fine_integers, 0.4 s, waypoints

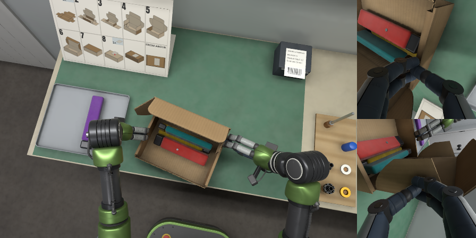R 558 2 956, 30 85 -42, 15 40 91, 0, tips 0 -1 143, 12 1 145, -12 3 145. L 558 275 854, 23 -53 -82, 11 85 -52, 0, tips 0 -1 143, 12 -4 146, -12 -5 145. Base. Camera 391 128 1760, 25 4 -97, 19 -98 1
55772,151,95569,4283,24757,15747,0,0,-128,14340,1151,123,14515,-1152,301,14481,55755,27474,85418,688,27734,-7977,0,0,-63,14306,1151,-443,14557,-1151,-498,14550,0,0,0

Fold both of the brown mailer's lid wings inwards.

55975,371,95645,4273,24742,15772,0,0,966,13744,1152,-734,14089,-1152,-540,14110,55745,27660,85991,403,27677,-8126,0,0,-1102,13729,1152,793,14094,-1151,385,14146,5,-3,1
